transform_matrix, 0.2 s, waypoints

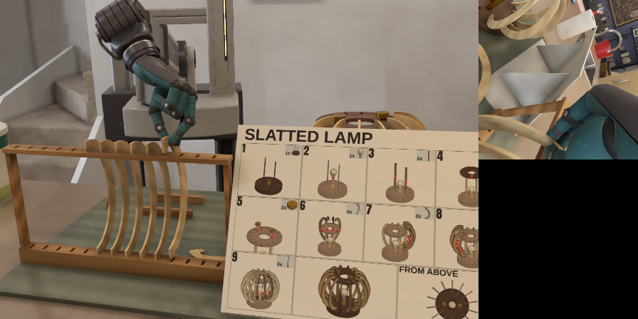R 826 96 1175, 44 -12 -89, 26 96 0, 0, tips 15 41 121, 23 56 121, 6 55 122, -8 28 64, -17 31 57. Base. Camera 1697 202 1412, -95 1 -30, 2 100 -3
matrix: -0.857 0.264 0.443 0.826 0.232 0.965 -0.124 0.096 -0.460 -0.004 -0.888 1.175; gripper: 0.000; thumb: 0.015 0.041 0.121; index: 0.023 0.056 0.121; middle: 0.006 0.055 0.122; ring: -0.008 0.028 0.064; little: -0.017 0.031 0.057
base: 0.000 0.000 0.000

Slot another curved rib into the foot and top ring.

matrix: -0.860 0.263 0.437 0.826 0.236 0.965 -0.117 0.097 -0.452 0.003 -0.892 1.176; thumb: 0.016 0.050 0.117; index: 0.022 0.052 0.120; middle: 0.005 0.049 0.120; ring: -0.008 0.029 0.063; little: -0.016 0.030 0.059
